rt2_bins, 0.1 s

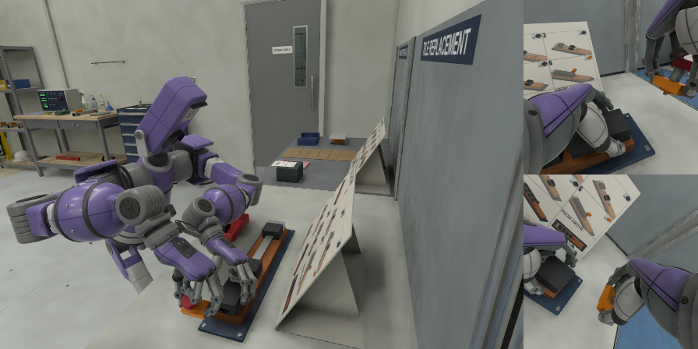R 666 -276 125, 6 -16 -98, 93 36 0, 44, tips 15 16 124, 24 75 125, 6 75 126, -10 43 55. L 638 -170 54, 31 -41 -86, -93 -34 -17, 67, tips 15 -6 125, 24 -88 126, 7 -88 125, -10 -40 66. Base. Camera 1081 -535 561, -62 70 -35, 76 65 -5

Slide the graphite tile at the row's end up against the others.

0 128 128 128 128 128 128 177 128 128 128 128 128 128 128 128 128 128 128 128 128 128 128 128 128 128 76 128 128 128 128 128 128 128 128 128 128 128 128 128 128 128
